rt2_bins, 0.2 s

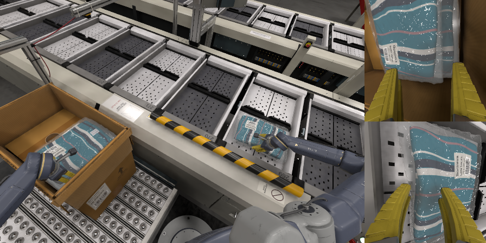R 472 -557 65, 42 -10 -90, 61 -70 36, 68. L 519 555 215, 31 16 -94, -70 -63 -34, 110. Camera 124 141 1004, 55 -22 -81, -28 -96 7

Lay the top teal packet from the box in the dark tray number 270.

0 127 129 151 129 129 128 77 128 128 128 128 128 128 1
